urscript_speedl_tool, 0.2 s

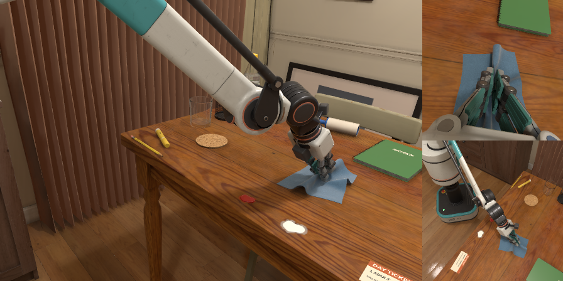R 298 417 761, 48 80 36, 61 0 -79, 6. Camera 1197, 1 41 91, 100 -3 0

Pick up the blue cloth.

speedl(in_tool([0.000, 0.000, 0.000, 0.00, 0.00, 0.00]), a=5)
rq_move(241)
